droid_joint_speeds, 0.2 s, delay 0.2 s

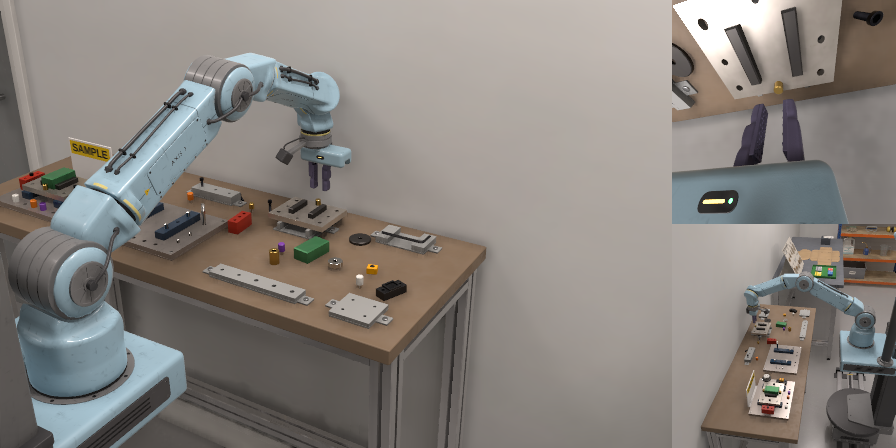R joints 4 57 6 56 -28 79 -20, 733 -22 82, 0 0 -100, 2 100 0, 19. Torso joints 529. Base. Camera -611 -850 743, 78 45 -43, 50 -87 0

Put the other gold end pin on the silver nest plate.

[-0.18, -0.12, 0.03, 0.23, 0.03, -0.14, 0.27, 0.73, -0.001, 0.000, 0.000, 0.00]
